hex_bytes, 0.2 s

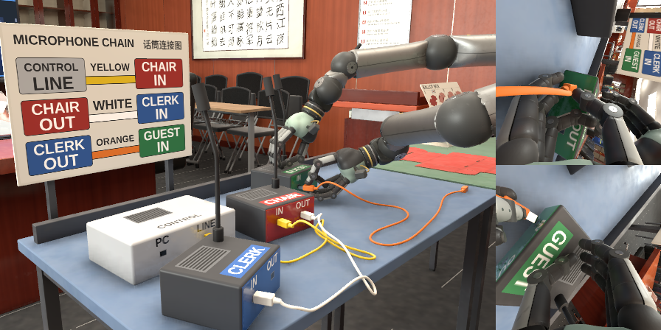R 87 259 1170, -55 82 -17, -79 -58 -20, 3, tips 0 -10 144, 23 10 147, 0 10 147, -23 10 147. L 160 299 1114, -92 39 -3, -39 -92 -3, 3, tips 0 -1 141, 23 -31 149, 0 -22 149, -23 19 112. Base. Camera 1135, 0 22 97, 100 0 0

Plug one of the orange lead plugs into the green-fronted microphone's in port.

800800800800800800DF28008008008008008008008008008008008007EE8087FD800800800FFF800800800800800800800800800800800800800800800
